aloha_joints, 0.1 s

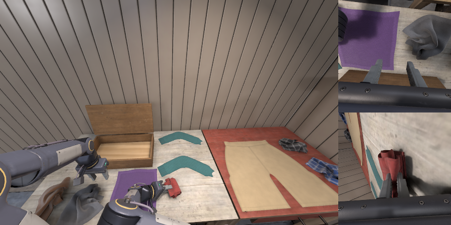R joints -76 92 -33 92 -20 58 53, 370 -31 30, 30 -79 -53, -18 50 -85, 9. L joints -39 14 -56 115 -10 51 -11, 367 310 221, 0 0 -100, 1 100 0, 50. Torso joints 563. Base. Camera 60 -5 795, 83 -6 -56, -8 -100 0
[-0.676, 0.251, -0.980, 2.010, -0.166, 0.896, -0.188, 0.46, -1.333, 1.609, -0.580, 1.604, -0.345, 1.016, 0.921, 0.08, 0.563, 0.000, 0.000, 0.000]

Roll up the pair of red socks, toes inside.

[-0.676, 0.251, -0.980, 2.010, -0.166, 0.896, -0.188, 0.46, -1.333, 1.605, -0.581, 1.607, -0.346, 1.017, 0.919, 0.19, 0.563, 0.000, 0.000, 0.000]
